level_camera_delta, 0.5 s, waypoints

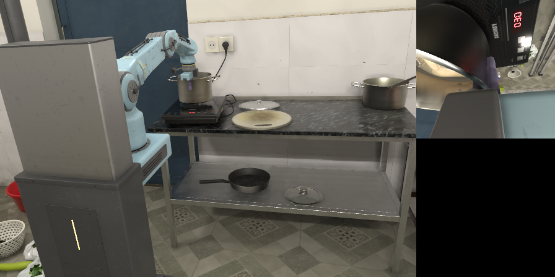R -112 371 1708, 0 100 4, -26 4 -96, 3. Base. Camera 961, -2 36 93, 100 7 0

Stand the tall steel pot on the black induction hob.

R500503507503500499497 B500500500
